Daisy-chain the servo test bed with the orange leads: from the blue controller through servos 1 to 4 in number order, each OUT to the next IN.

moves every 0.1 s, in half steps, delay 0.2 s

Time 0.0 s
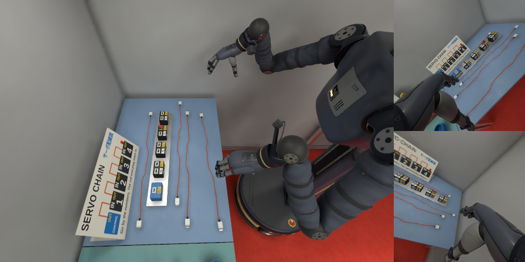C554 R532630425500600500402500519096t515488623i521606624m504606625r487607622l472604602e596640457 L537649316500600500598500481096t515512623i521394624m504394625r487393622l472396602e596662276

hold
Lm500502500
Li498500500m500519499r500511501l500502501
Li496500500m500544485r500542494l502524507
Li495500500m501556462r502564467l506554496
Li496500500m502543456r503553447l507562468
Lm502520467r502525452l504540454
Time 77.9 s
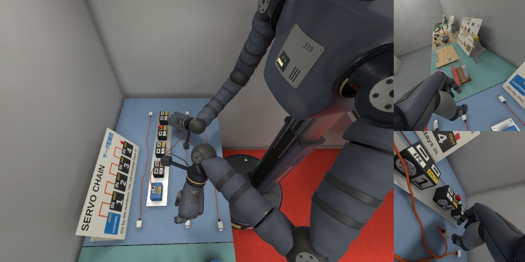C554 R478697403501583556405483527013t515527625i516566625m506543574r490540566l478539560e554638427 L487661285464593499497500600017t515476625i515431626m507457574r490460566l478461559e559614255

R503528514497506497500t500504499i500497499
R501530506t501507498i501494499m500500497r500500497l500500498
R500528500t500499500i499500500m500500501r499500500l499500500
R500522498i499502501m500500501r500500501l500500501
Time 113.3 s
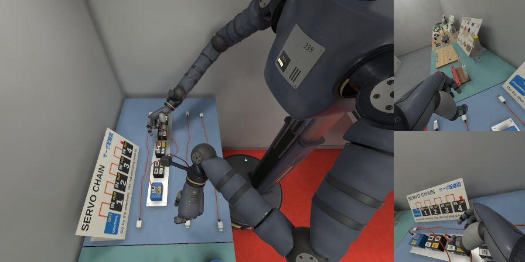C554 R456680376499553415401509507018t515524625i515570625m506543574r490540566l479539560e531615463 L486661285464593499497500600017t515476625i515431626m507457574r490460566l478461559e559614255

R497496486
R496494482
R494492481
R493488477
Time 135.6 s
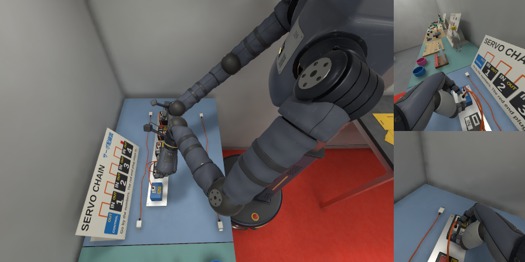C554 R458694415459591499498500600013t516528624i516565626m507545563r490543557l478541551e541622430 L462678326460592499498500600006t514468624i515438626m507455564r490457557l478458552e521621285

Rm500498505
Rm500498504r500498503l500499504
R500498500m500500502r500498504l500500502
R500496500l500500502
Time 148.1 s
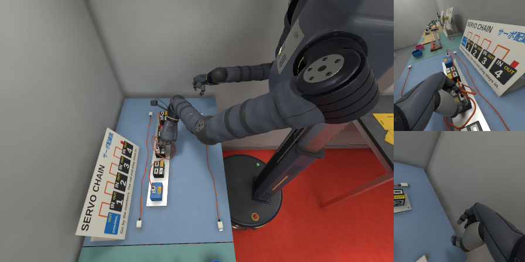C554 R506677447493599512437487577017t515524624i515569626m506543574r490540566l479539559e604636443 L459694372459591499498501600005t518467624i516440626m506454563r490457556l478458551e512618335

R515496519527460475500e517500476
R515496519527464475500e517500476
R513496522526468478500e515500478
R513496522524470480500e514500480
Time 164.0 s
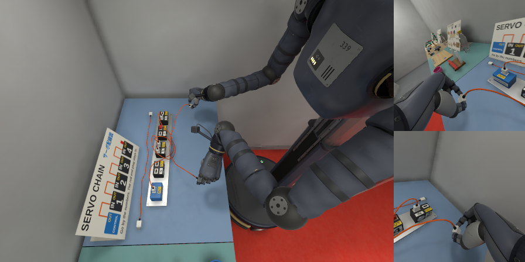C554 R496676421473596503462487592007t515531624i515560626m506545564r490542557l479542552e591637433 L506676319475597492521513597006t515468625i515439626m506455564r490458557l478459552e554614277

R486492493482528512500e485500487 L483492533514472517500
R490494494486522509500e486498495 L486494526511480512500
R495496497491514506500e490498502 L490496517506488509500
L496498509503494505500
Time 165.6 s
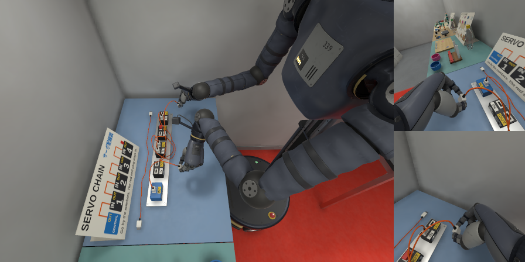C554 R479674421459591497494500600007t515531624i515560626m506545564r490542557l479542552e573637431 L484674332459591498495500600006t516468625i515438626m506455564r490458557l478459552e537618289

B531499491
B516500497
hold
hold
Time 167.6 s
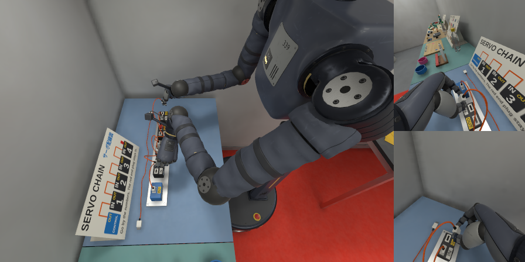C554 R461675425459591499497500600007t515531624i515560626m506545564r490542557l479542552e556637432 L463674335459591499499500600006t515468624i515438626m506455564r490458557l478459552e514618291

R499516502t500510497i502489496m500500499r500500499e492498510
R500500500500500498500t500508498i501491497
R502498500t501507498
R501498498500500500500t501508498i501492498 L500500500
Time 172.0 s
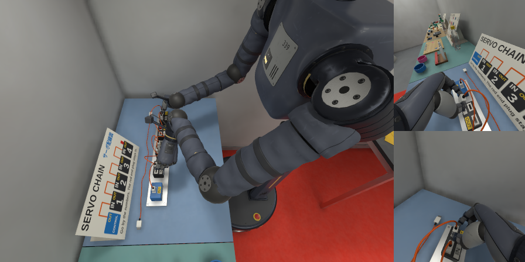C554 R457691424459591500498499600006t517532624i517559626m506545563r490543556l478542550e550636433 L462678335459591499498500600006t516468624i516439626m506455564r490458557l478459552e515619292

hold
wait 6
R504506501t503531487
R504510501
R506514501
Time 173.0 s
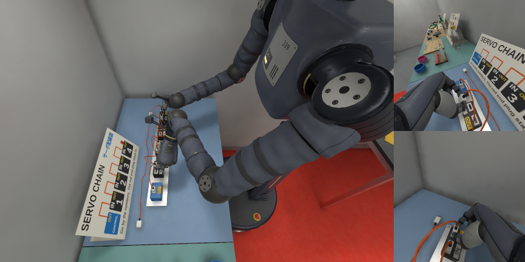C554 R457691424459591500498499600006t517531624i517559626m506545563r490543556l478542550e550636433 L462678335459591499498500600006t516468624i516439626m506455564r490458557l478459552e515619292

R506516501
R506520499
R506524499
R506528501
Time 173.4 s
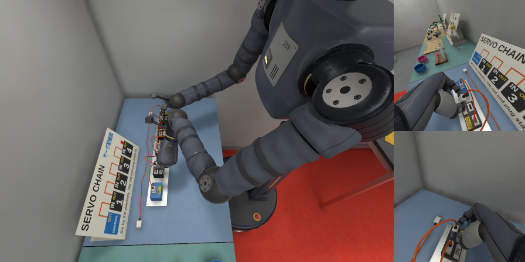C554 R457692425458591500498499600005t519531624i517559626m506545563r490543556l478542550e550636433 L462678335459591499498500600006t516468624i516439626m506455564r490458557l478459552e515619292

hold
R506522499
R506516499
R504512499
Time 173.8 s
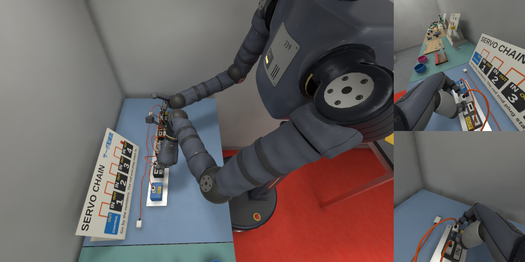C554 R457692425458591500498499600005t519532624i517559626m506545563r490543556l478542550e550636433 L463678335459591499498500600006t516468624i516439626m506455564r490458557l478459552e515619292

R504512499
hold
hold
hold
R504518499
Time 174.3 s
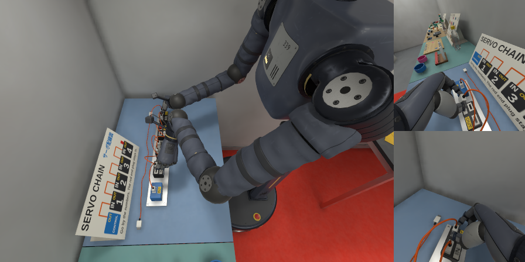C554 R457692425458591500497499600005t519532624i517559626m506545563r490543556l478542550e550636433 L462678335459591499498500600006t516468624i516439626m506455564r490458557l478459552e515619292

R504522499
R506524499
R506528499
R504532499
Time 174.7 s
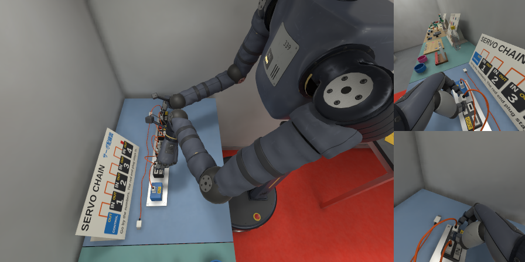C554 R457692425458591500497499600005t519532624i517559626m506545563r490543556l478542550e550636432 L463678335459591499498500600006t516468624i516439626m506455564r490458557l478459552e515619292

R502528500
R504522501
R504516501
R502512501
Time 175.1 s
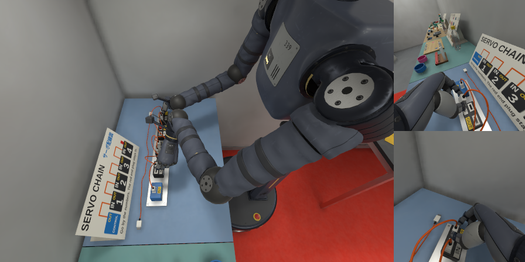C554 R458694424458591500497499600005t519532624i517559625m506545563r490543556l478542550e550636432 L463678335459591499498500600006t516468624i516439626m506455564r490458557l478459552e515619292

hold
hold
R502510500
R502506500
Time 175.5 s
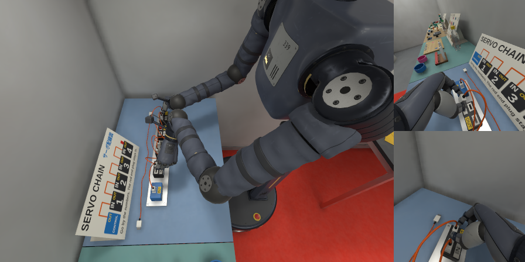C554 R458694424458591500497499600005t519532624i517559625m506545563r490543556l478542550e550636432 L462678335459591499498500600006t516468624i516439626m506455564r490458557l478459552e515619292

hold
hold
hold
R500500500500500500500
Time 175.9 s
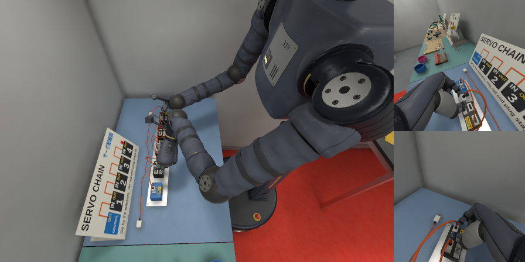C554 R458693424459591500497499600005t519531624i517559625m506545563r490543556l478542550e550636432 L462678335459591499498500600006t516468624i516439626m506455564r490458557l478459552e515619292

hold
hold
hold
R502504500t501528489i505472487 L501526506
R504506501t500513496i502487495 L502546510502498500500
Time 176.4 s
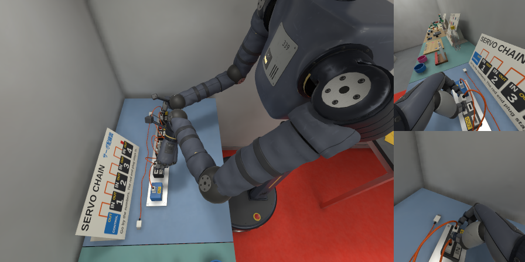C554 R458693424459591500497499600006t518531624i516559625m506545563r490543556l478542550e550636432 L462678335459591499498500600006t516468624i516439626m506455564r490458557l478459552e515619292

Rt500499500i501500500 L502534508t500491498
Rt500498500i500502500 Lt500489498i501511497m500500499
R502502500t499497500i499503500 Lt501491498i501509497r500499499
R502500500500500498500t499497500i499503500 Lt501492498
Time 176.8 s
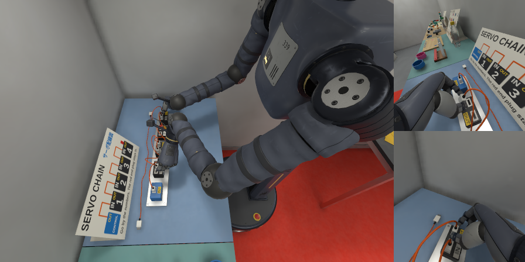C554 R458693425458591500497499600007t519530624i517560626m506545563r490543556l478542550e551636432 L462685337460591499497499600006t516468624i516439626m506455564r490458557l478459552e516621295

R502496500
R504490499t498497500 Lm500500501r500501500
R510482498 Lt501491498i501508498
R514476499t498498500
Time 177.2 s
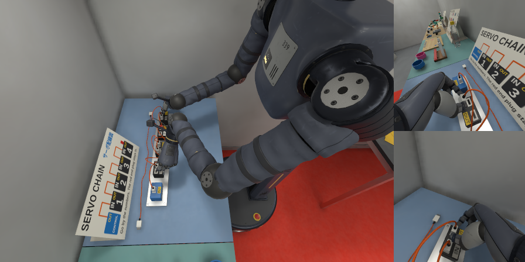C554 R458693425459591500497499600011t519528624i516563626m506545563r490543556l478542550e551636432 L462685337460592499497499600006t516469625i516439626m506455564r490457557l478459552e517621295

R516466500t499501500i500501500m500500502r500499502l500499501
R517456502t498502500m500500504r500497503l501498505
R517444502i499501500m500499504r500498506l500499504
R516440500t498502500m500499507r500499504l501498504e508498517
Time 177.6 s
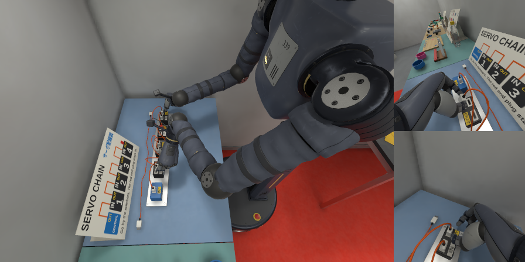C554 R462685425459591500497499600012t517527624i516564626m506545565r490541558l478541552e555637434 L462685337460592499497499600006t516468625i516438626m506455564r490458557l478459552e517621295

R510460500m500500505r500500503l500499504
Rm500501504r500500502l501499504
Rm500500502r500500502
Rm500500502r500500502
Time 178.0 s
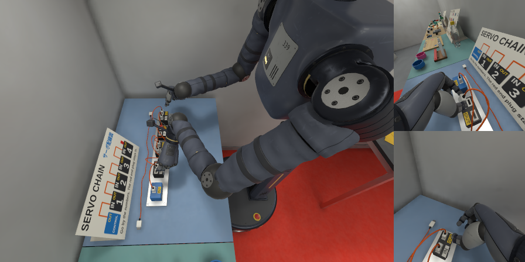C554 R464676425459591500497499600010t515529624i515564626m507544571r490540562l478539557e556636437 L463685337460591499497499600006t516468625i516438626m506455564r490458557l478459552e517621295

Rr500500502l500500501
Rm500500502r500500502
Rr500500502
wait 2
L487512499498500500500
L473524498
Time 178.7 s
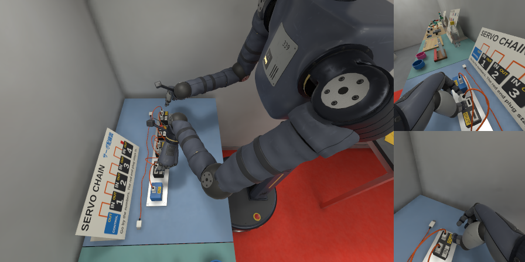C554 R464676425459591500497499600010t515529624i515564626m507544574r490540566l478539559e556636437 L462685337460591499497499600006t516468625i516438626m506455564r490458557l478459552e516621295

L467524499498502500500
L467520501t500490497i501511497r500499500
L481512498t500489497i502513496m500500499
L494502499t500491497i502512496r500499499l500499499
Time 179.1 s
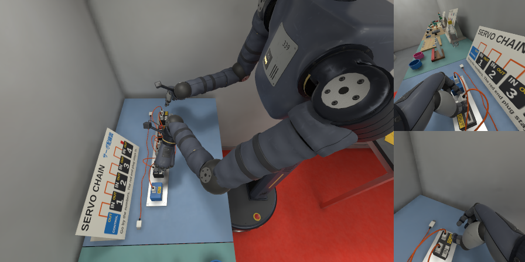C554 R464676425459591500497499600010t515529624i515564626m507544574r490540566l478539559e556636437 L458689336460591498498501600006t516468625i516438626m506455564r490458557l478459552e515621299

L500498498500500502500t501492498i502510497
hold
Lr500500501l500500501
Lt501490497i501511497m500500501
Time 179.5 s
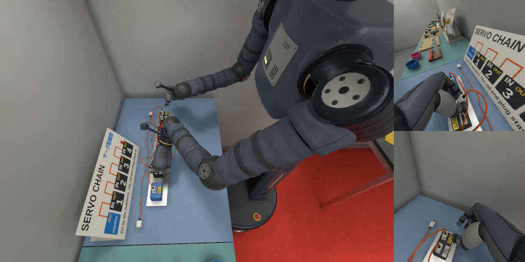C554 R464676425459591500497499600010t515529624i515564626m507544574r490540566l478539559e556636437 L455690336459591498498501600006t515469625i516439626m506455564r490457556l478458551e515620301

L500504502t501485496i502515495
L500506502t501484495i502516494m500499500r500500499l501500500
L500506500
L502506500m500500499l500500499
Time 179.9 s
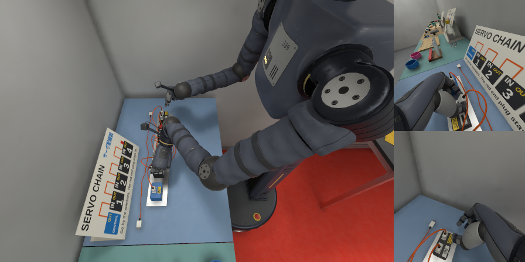C554 R464677425459591500497499600010t515529624i515564626m507544574r490540566l478539559e556636437 L455691336459591498498501600006t515468625i516439626m506456564r490457557l478458552e515621301

L506504501
L513502501
L516502500t502482494i504519493e501500494
L516504500t502479493i504522492
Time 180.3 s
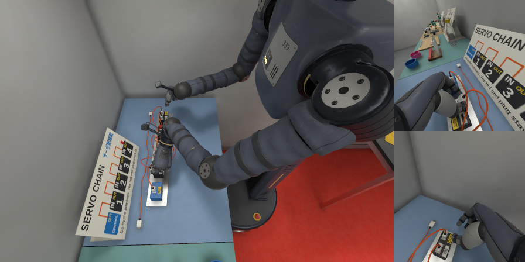C554 R464676425459591500497499600010t515529624i515564626m507544574r490540566l478539559e556636437 L455691336459591498498501600006t515468624i515440626m506455563r490457556l478458551e515621301

L516504500t502476491i504525490
L516504500t502473489i503527488
L513504501t502470487i504530485
Lt502469487i505530485
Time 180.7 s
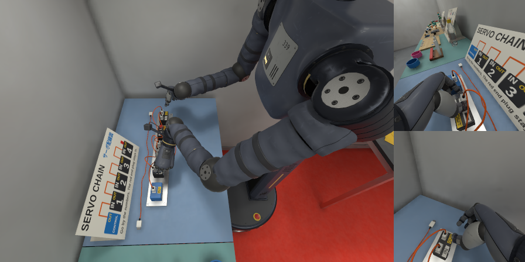C554 R464677425459591500497499600010t515529624i515564626m507544574r490540566l478539559e556636437 L458691336458591498498501600005t516468624i518440626m506455563r490457556l478458551e516621300

hold
Lt501471487
hold
hold
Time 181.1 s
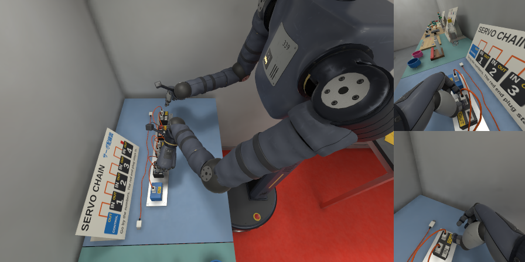C554 R464677425459591500497499600010t515529624i515564626m507544574r490540566l478539559e556636437 L459691336458591498498501600002t517466624i516442625m506455563r490457556l478458551e516621299

hold
hold
hold
hold
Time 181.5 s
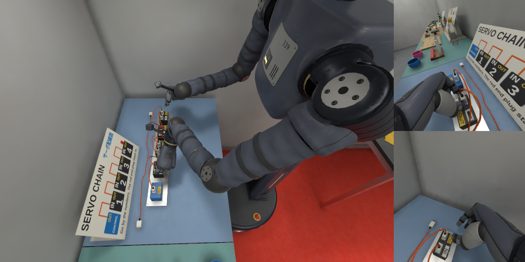C554 R464677425459591500497499600010t515529624i515564626m507544574r490540566l478539559e556636436 L459692337459591498498501600002t517465624i516441625m506455563r490457556l478458551e516621299

hold
hold
hold
hold
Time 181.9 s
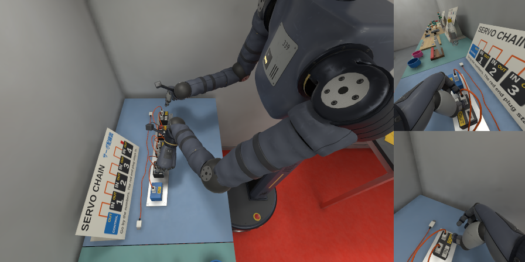C554 R464677425459591500497499600010t515529624i515564626m507544574r490540566l478539559e556636436 L460692337459591498498501600002t517465624i516441625m506455563r490457556l478458551e516621299

hold
Lt500472488i506530485
Lt500474489i505529486
Lt500480493i504523490m500499499
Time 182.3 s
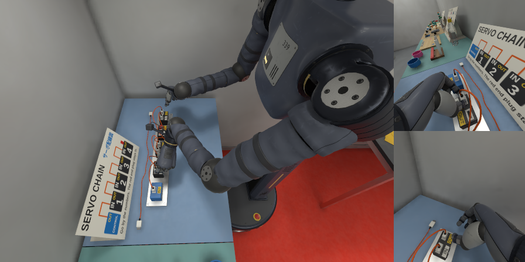C554 R464677425459591500497499600010t515529624i515564626m507544574r490540566l478539559e556636436 L460692337459591498498501600001t516465624i516442625m506455563r490457556l478458551e517621299

L500502500t502488496i503516494r499499499
L500504500
L500508500t505483494i502518493
L499512502t504479492i502521491
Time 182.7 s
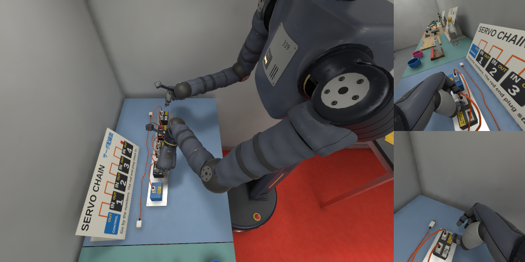C554 R464676425459591500497499600010t515529624i515564626m507544574r490540566l478539559e556636436 L460692336459591498498501600002t512466624i517442625m506455562r490457556l478458551e517621299

L499516502t504476491i503524489
L500518502t503473489i503527487
L499522502t503471487i503530484
L497522503i505530485
